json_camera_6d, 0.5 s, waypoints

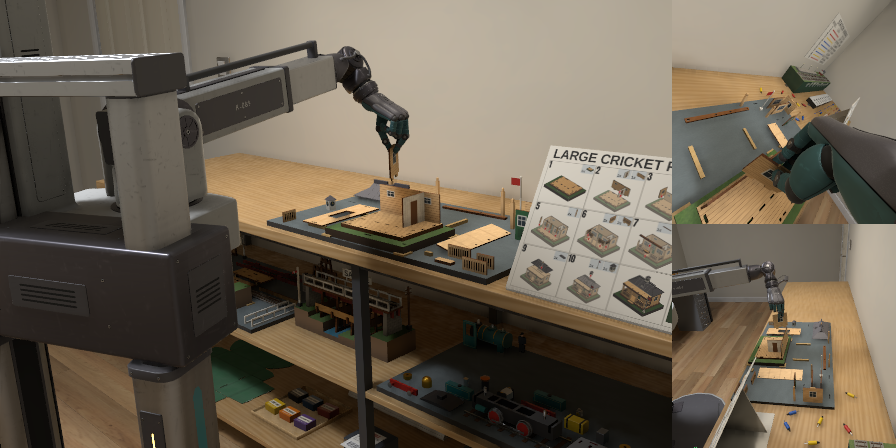R 141 -187 1850, 5 96 28, 92 6 -38, 0, tips 15 38 122, 24 53 121, 6 54 123, -8 29 66, -17 31 58. Base. Camera 550, -5 -96 -27
{"arm": {"position": [0.141, -0.187, 1.850], "rotation": [0.377, -0.278, 0.884, 0.925, 0.059, -0.376], "gripper": 0.000, "thumb": [0.015, 0.038, 0.122], "index": [0.024, 0.053, 0.121], "middle": [0.006, 0.054, 0.123], "ring": [-0.008, 0.029, 0.066], "little": [-0.017, 0.031, 0.058]}, "base": [0.000, 0.000, 0.000]}

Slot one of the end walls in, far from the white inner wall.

{"arm": {"position": [0.092, -0.187, 1.876], "rotation": [0.686, -0.236, 0.688, 0.726, 0.162, -0.668], "gripper": 0.000, "thumb": [0.016, 0.046, 0.119], "index": [0.023, 0.049, 0.119], "middle": [0.006, 0.051, 0.121], "ring": [-0.008, 0.029, 0.065], "little": [-0.017, 0.031, 0.059]}, "base": [0.000, 0.000, 0.000]}
